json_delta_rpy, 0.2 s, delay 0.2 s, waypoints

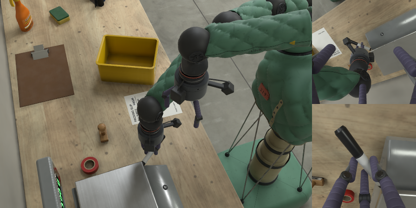R 689 62 90, 0 -1 -100, -61 79 -1, 25. L 602 129 378, 0 0 -100, 0 100 0, 102. Camera 860 617 1149, -19 -56 -81, -95 33 0

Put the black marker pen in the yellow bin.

{"right": {"position": {"x": 0.1, "y": 1.6, "z": 9.4}, "rotation": {"roll": 0.2, "pitch": -0.2, "yaw": 0.0}, "grip": 0.00}, "left": {"position": {"x": 0.6, "y": 0.6, "z": -0.4}, "rotation": {"roll": 0.0, "pitch": -0.1, "yaw": 0.0}}}
